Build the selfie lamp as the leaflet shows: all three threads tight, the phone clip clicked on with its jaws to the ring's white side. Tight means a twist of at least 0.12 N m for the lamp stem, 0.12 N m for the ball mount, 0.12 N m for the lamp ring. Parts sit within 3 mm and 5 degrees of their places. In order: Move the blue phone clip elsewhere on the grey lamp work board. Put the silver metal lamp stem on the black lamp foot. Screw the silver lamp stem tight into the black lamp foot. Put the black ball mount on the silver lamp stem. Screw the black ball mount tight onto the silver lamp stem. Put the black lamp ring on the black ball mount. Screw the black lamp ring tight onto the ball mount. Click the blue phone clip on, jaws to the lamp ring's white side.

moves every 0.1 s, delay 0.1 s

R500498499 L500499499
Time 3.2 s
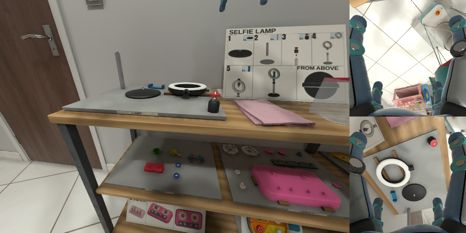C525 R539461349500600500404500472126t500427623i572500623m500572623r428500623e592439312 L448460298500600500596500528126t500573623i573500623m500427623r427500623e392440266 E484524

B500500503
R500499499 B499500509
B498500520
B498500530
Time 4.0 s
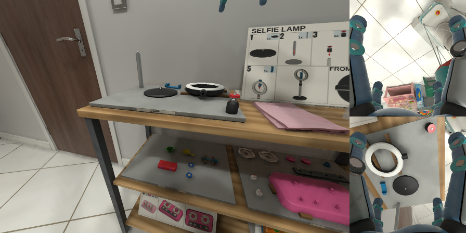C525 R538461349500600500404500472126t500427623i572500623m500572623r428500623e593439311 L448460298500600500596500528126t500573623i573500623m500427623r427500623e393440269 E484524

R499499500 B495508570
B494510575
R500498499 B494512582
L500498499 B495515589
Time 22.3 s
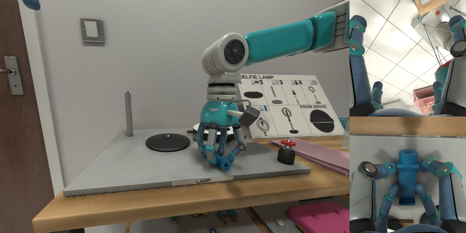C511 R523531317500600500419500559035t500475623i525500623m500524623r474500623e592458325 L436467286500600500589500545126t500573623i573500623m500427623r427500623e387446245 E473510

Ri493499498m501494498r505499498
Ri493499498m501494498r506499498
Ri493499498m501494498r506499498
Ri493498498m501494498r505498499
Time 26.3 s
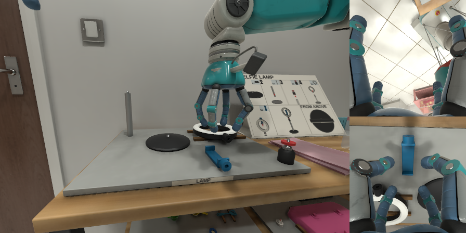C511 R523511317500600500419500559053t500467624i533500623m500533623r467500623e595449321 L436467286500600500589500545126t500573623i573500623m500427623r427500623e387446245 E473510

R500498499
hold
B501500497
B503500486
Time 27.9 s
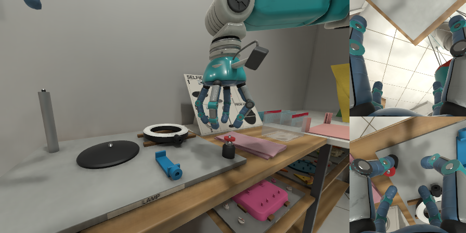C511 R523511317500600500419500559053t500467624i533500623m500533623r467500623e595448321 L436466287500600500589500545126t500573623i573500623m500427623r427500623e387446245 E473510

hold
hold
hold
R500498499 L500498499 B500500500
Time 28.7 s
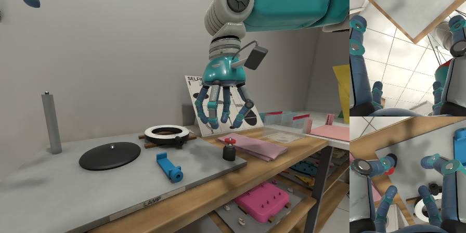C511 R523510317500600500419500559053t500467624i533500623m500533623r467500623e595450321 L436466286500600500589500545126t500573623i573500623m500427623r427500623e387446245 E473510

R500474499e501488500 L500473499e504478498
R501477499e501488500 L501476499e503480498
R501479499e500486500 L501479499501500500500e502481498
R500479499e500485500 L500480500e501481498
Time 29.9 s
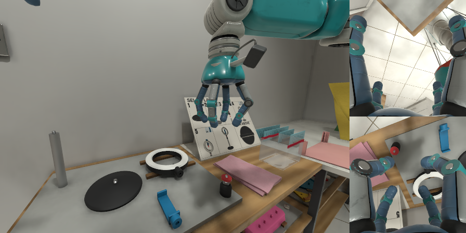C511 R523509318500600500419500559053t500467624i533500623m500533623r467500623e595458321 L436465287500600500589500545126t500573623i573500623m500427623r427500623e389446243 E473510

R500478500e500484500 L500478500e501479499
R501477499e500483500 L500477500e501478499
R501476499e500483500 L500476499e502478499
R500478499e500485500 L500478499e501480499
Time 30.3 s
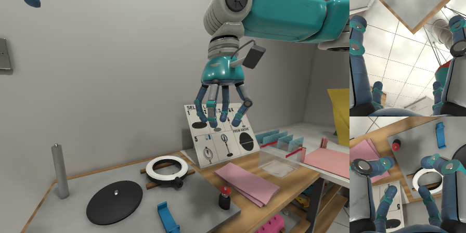C511 R523510318500600500419500559053t500467624i533500623m500533623r467500623e595460321 L436466287500600500589500545126t500573623i573500623m500427623r427500623e390446242 E473510

R500480499e499487501 L501480499e501481500
R500483500e499488501 L501483499e500482500
R500487500e500492501 L500487499500500500500e499485499
Re500497501 L500492499
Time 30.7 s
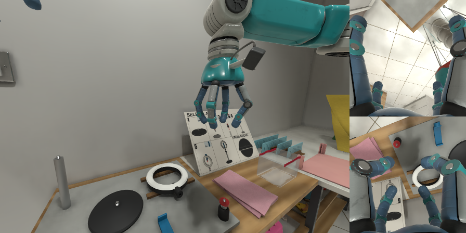C511 R523511318500600500419500559053t500467624i533500623m500533623r467500623e595463322 L436467287500600500589500545126t500573623i573500623m500427623r427500623e390447242 E473510

hold
L500498500
hold
hold
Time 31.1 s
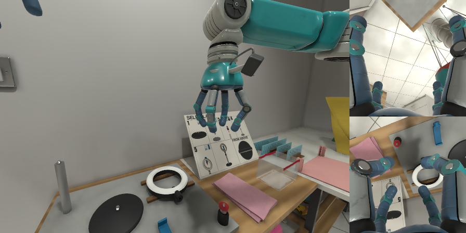C511 R523512318500600500419500559053t500467624i533500623m500533623r467500623e595465322 L436468287500600500589500545126t500573623i573500623m500427623r427500623e390447242 E473510

R501497499
E512507
E538524
E570544
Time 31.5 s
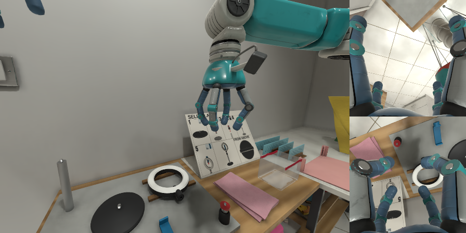C511 R525512317500600500421500561053t500467624i533500623m500533623r467500623e597465320 L437468289500600500590500543126t500573623i573500623m500427623r427500623e390447244 E474510

R500498499 E594560
E598563
E581552
E550531
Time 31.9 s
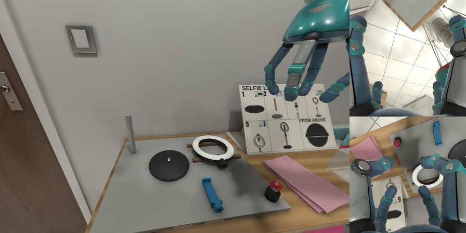C525 R556506302500600500449500586053t500467624i533500623m500533623r467500623e624459278 L464462307500600500600500507126t500573623i573500623m500427623r427500623e404441283 E496524

hold
hold
hold
hold
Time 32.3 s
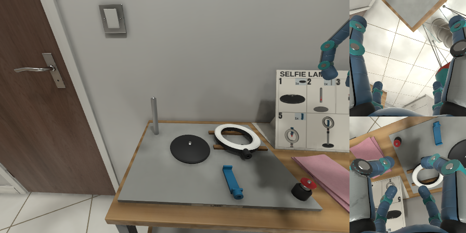C529 R565505295500600500460500592053t500467624i533500623m500533623r467500623e629458262 L474461312500600500600500495126t500573623i573500623m500427623r427500623e412440295 E503529

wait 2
L501512507t500494500i494500500m500506500r506500500e499500500
L503526517t500488500i488500500m500512500r512500500e496500499
L504536526t500489500i488500500m500512500r512500500e497497498
L504542532500500500500t500491500i489500500m500511500r511500500e501496499
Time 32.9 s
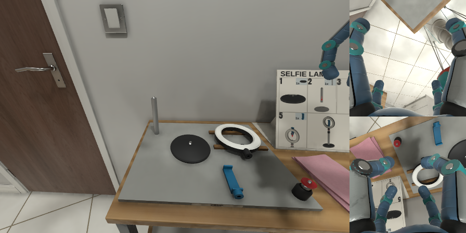C529 R565505295500600500460500592053t500467624i533500623m500533623r467500623e629458262 L475466315500600500600500495119t500566624i566500624m500434624r434500624e411440295 E503529

L502546535t500494500i489500500m500511500r511500500e505507504
L501547535t500495500i489500500m500511500r511500500
L503548535t500495500i489500500m500511500r511500500
L505547535t500494500i489500500m500511500r511500500
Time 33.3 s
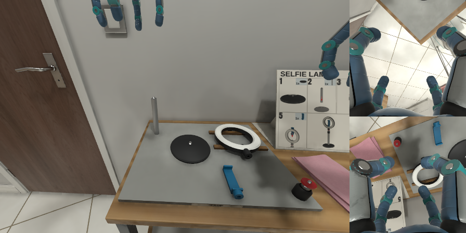C529 R565505295500600500460500592053t500467624i533500623m500533623r467500623e629458262 L476486330500600499600500495095t500556624i553500624m500447624r447500624e413443297 E503529

L506547535t500492500i489500500m500511500r511500500
L505546535t500491500i488500500m500512500r512500500
L503545534t500491500i488500500m500512500r512500500
L503541531t500492500i488500500m500512500r512500500
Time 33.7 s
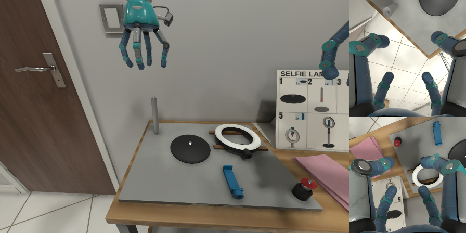C529 R565505295500600500460500592053t500467624i533500623m500533623r467500623e629458262 L478508346500600499600500495074t500547624i540500624m500460624r460500624e422456301 E503529

L502534527t500489500i488500500m500512500r512500500
L501525521t500488500i494500500m500506500r506500500
L500513511t500487499i495500499m500505499r505500499
Lt500497499i494500498m500506498r506500498
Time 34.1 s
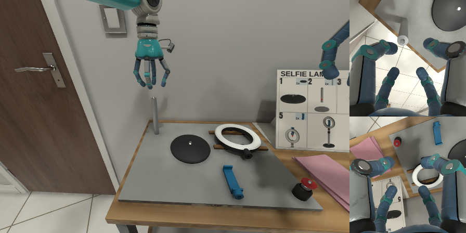C529 R565505295500600500460500592053t500467624i533500623m500533623r467500623e629457262 L479523358500600499600500495048t500535624i527500624m500473624r473500624e433466302 E503529

L500498499t500491497i483500494m500517494r517500494
L500498499t500497500i499500500m500501500r501500500
Lt500492498i493500497m500507497r507500497
L500500500t500500502i508500503m500492503r492500503
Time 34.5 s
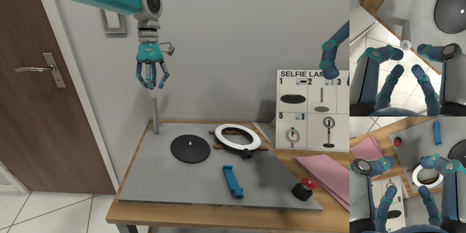C529 R565505295500600500460500592053t500467624i533500623m500533623r467500623e629458262 L479525359500600500600500495029t500525622i517500620m500483620r483500620e434466302 E503529

L501510501t500500501i506500502m500494502r494500502
L502522502
L501531502
L499530501
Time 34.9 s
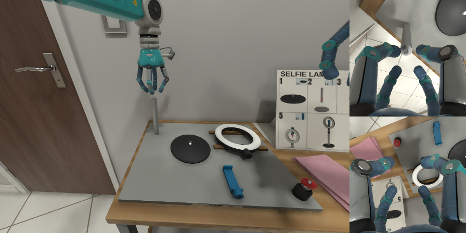C529 R565505295500600500460500592053t500467624i533500623m500533623r467500623e629458262 L480530359500600500600500495034t500524623i523500623m500477623r477500623e436470302 E503529

L499525500
L500517500
L500509499
hold
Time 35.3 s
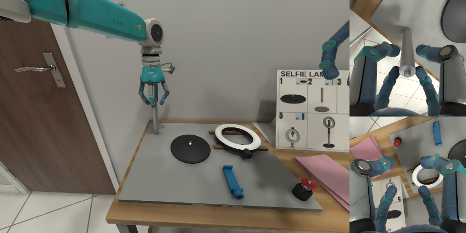C529 R565505295500600500460500592053t500467624i533500623m500533623r467500623e629458262 L479541360500600500600500495035t500524623i524500623m500476623r476500623e439476301 E503529

hold
hold
hold
hold
L500497499
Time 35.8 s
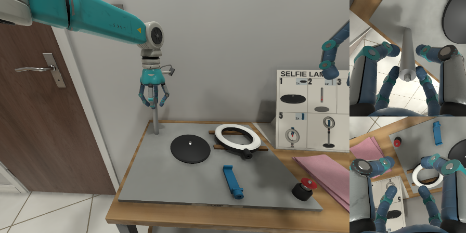C529 R565505295500600500460500592053t500467624i533500623m500533623r467500623e629458262 L479542360500600500600500495035t500524623i524500623m500476623r476500623e439476301 E503529

hold
hold
hold
Lt500496500i496500500m500504500r504500500
Lt500495500
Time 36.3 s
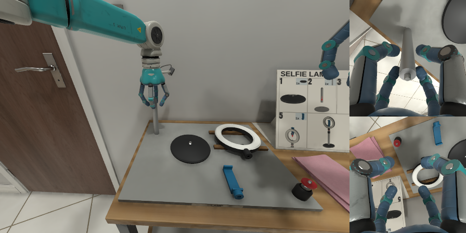C529 R565505295500600500460500592053t500467624i533500623m500533623r467500623e629458262 L479542360500600500600500495035t500524623i524500623m500476623r476500623e438476301 E503529

Lt500495500i495500500m500505500r505500500
Lt500495500i495500500m500505500r505500500
Lt500495500i495500500m500505500r505500500
Lt500495500i495500500m500505500r505500500
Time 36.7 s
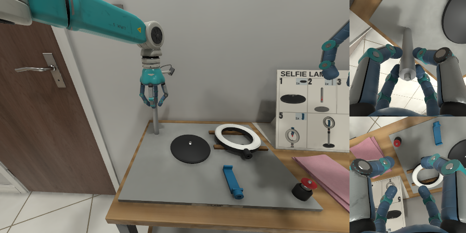C529 R565505295500600500460500592053t500467624i533500623m500533623r467500623e629458262 L479542360500600500600500495023t500518623i518500623m500482623r482500623e438476301 E503529

Lt500495500i495500500m500505500r505500500
Lt500501500i495500500m500501500r503500500
Lt500498499i497500499m500504499r503500499
Lt500493496i491500495m500510495r510500495
Lt500488494i486500491m500516491r516500491
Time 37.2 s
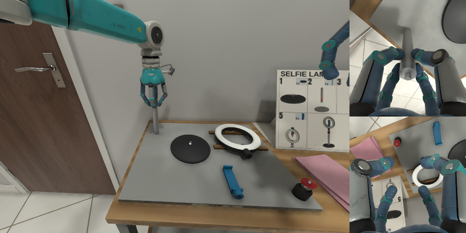C529 R565505295500600500460500592053t500467624i533500623m500533623r467500623e629458262 L479542360500600500600500495017t500515623i514500623m500484624r485500624e438476301 E503529

Lt500488494i484500491m500518490r517500490
L500497499i485500492m500517491
hold
hold
L502487497500498500500
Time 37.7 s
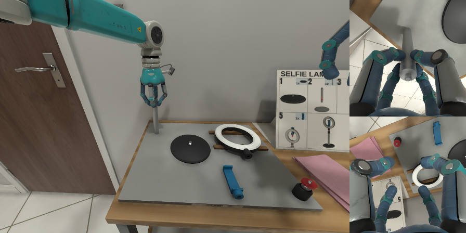C529 R565505295500600500460500592053t500467624i533500623m500533623r467500623e629457262 L479542360500600500600500495016t500514623i513500622m500485623r485500623e438476301 E503529

L505476494500494500500
L512477490500479501500
L519485487500463501500
L522491487500455500500
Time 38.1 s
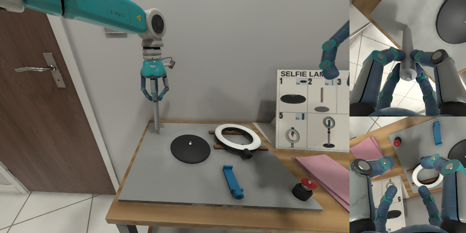C529 R565505295500600500460500592053t500467624i533500623m500533623r467500623e629457262 L482535358500600500600500509016t500514623i513500622m500485623r485500623e437472302 E503529

L520494489501453500500
L518495490501453500500
L517495490500452500500
L517496490500452500500
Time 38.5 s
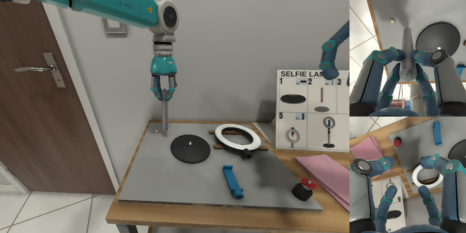C529 R565505295500600500460500592053t500467624i533500623m500533623r467500623e629458262 L491533353499600500572500570016t500514623i513500622m500485623r485500623e441470301 E503529

L516497490500452500500
L516497490501452500500
L516498490501452500500
L517497490501452500500
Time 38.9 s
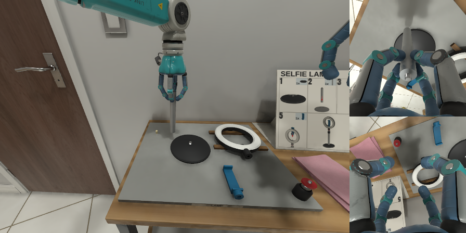C529 R565505295500600500460500592053t500467624i533500623m500533623r467500623e629458262 L498532349499600500509500600016t500514623i513500622m500485623r485500623e445469300 E503529

L518497490500453500500
L518496489500456500500
L517496489500460500500
L517495489501466500500
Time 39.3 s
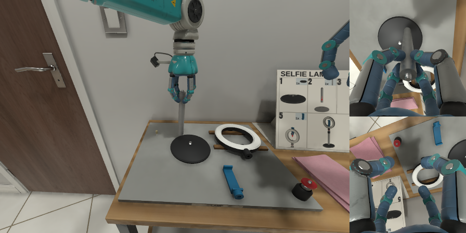C529 R565505295500600500460500592053t500467624i533500623m500533623r467500623e629458262 L505532345499600500444499583016t500514623i513500622m500485623r485500623e450469299 E503529

L516496490501473500500
L509497494500485499500
L503498497
L500498499500499500500
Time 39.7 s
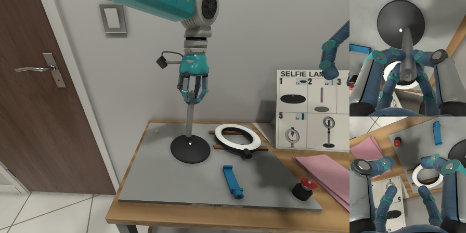C529 R565505295500600500460500592053t500467624i533500623m500533623r467500623e629458262 L511531342499600500417499555016t500514623i513500622m500485623r485500623e454468298 E503529

hold
Lm499516491
L500498498m499516491
L501499493m499516491
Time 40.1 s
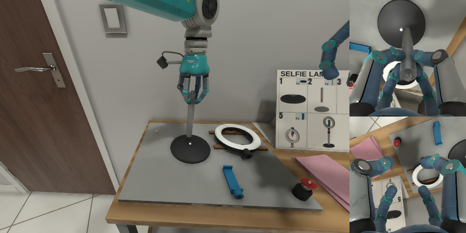C529 R565505295500600500460500592053t500467624i533500623m500533623r467500623e629458262 L511531341499600500416499555016t500514623i513500622m500485623r485500623e454468298 E503529

L502501488500500499500m499516491
L503505489i486501493m499516492r517501491
L502507493m498516492r517501491
L501505496m498516491
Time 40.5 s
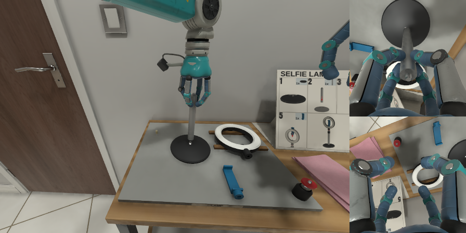C529 R565505295500600500460500592053t500467624i533500623m500533623r467500623e629458262 L512532338500600500416500555016t500514623i513500622m500485623r485500623e452468298 E503529

Li486501492m498516491
Li486501492m498516491
Li486501492m498516491
Li486501493m498516492r517501491
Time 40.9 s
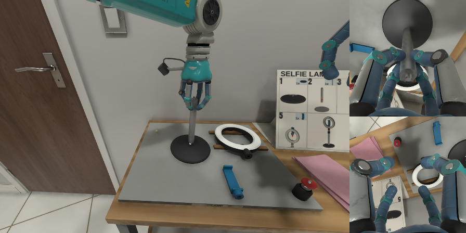C529 R565505295500600500460500592053t500467624i533500623m500533623r467500623e629458262 L513534337500600500416500555016t500514623i513500622m500485623r485500623e452469298 E503529

L499499500i486501493m498516492r517501491
L499500500i486501493m498516492r517501491
L499502500i486501492m498516491r517501490
L500503499i486501492m498516491r517501490
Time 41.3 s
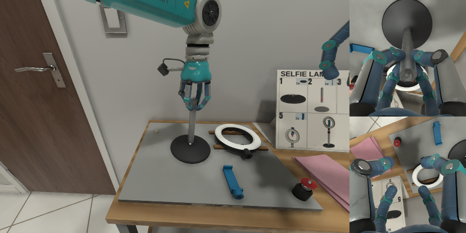C529 R565505295500600500460500592053t500467624i533500623m500533623r467500623e629458262 L512535338500600500416500555016t500514623i513500623m500485623r485500623e452470298 E503529

L500503499500502500500i486501492m498516491r517501490
L499503500500505500500i486501492m498516491r516501491
L500502500500509500500i485501492m498516491r516501491
L500501499500513500500i485501493m498516492r516501492
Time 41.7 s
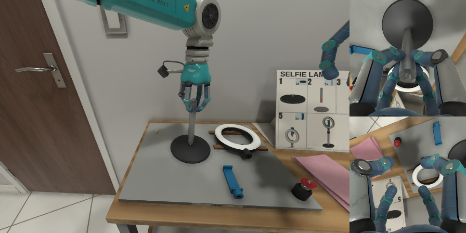C529 R565505295500600500460500592053t500467624i533500623m500533623r467500623e629458263 L512536337500600500418500557016t500514623i514500622m500485623r486500622e452470299 E503529

L500501499500519500500i486501493m498516492r516501492
L500501499500525500500i486501493m498516492r516501492
L500501499500535500500i486501492m498516491r516501491
L500501500500543500500i486501493m498516492r517501491
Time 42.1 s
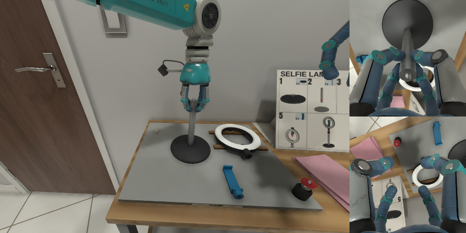C529 R565505295500600500460500592053t500467624i533500623m500533623r467500623e629458262 L512536337500600500436500577016t500514623i514500622m500485623r485500623e452470299 E503529

L500501500500546500500i486501493m498516492r517501491
L500500499500548500500i486501493m498516492r517501491
L500501499500548500500i486501493m498516492r517501491
L500501500500548500500i486501493m498516492r517501491
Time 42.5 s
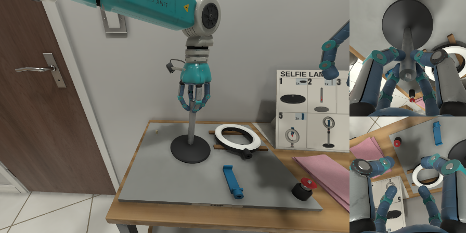C529 R565505295500600500460500592053t500467624i533500623m500533623r467500623e629458262 L512536337500600500487500599016t500514623i514500622m500485623r485500623e452471299 E503529

L500501499500548500500i486501493m498516492r517501491
L500501499500548500500i486501493m498516492r517501491
L500501500500548500500i486501493m498516492r517501491
L500501500500548501500i486501493m498516492r517501491
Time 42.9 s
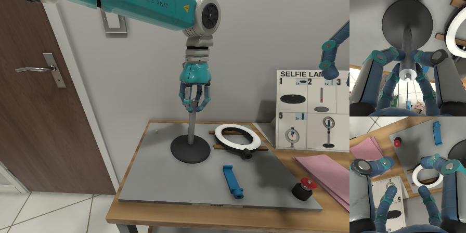C529 R565505295500600500460500592053t500467624i533500623m500533623r467500623e629458262 L512536338501600500561500579016t500514623i514500622m500485623r485500623e452471299 E503529

L500501499500548501500i486501493m498516492r517501491
L500501499500548500500i486501493m498516492r517501491
L500501500500548500500i486501493m498516492r517501491
L500501500500548500500i486501493m498516492r517501491
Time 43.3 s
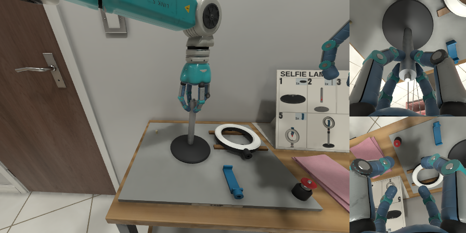C529 R565505295500600500460500592053t500467624i533500623m500533623r467500623e629458262 L513536337500600500598500522016t500514623i513500622m500485623r485500623e452472298 E503529

L500500499500547500500i486501493m498516492r517501491
L500501499500548500500i486501493m498516492r517501491
L500501500500548500500i486501493m498516492r517501491
L500501500500548500500i486501493m498516492r517501491
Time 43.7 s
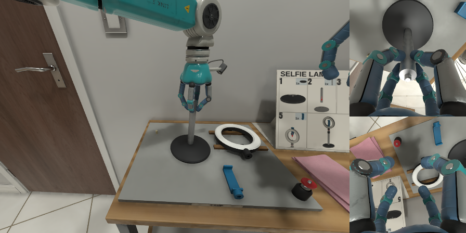C529 R565505295500600500460500592053t500467624i533500623m500533623r467500623e629458262 L513536337500600500589500454016t500514623i513500622m500485623r485500623e452472298 E503529

L500501500500548500500i487501493m497516492r517501491
L500500500500548500500i487501493m497516492r517501491
L500501500500548500500i487501493m497516492r517501491
L500501500500548500500i487501493m497516492r517501491
